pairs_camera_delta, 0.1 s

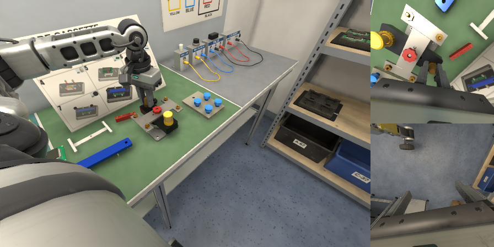R 482 188 122, 0 69 72, 39 -66 64, 110. L -130 -74 549, 0 70 72, -90 -31 30, 20. Base. Head 36 46. Camera 424, 0 -70 -72

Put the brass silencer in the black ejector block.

R: position x=+0 y=+0 z=+0 | L: rotation rx=+0.0 ry=+4.9 rz=+5.0 grip=-20 | base forward=+0 left=+0 turn_left=+0.0 | head pan=-0.1 tilt=+0.0
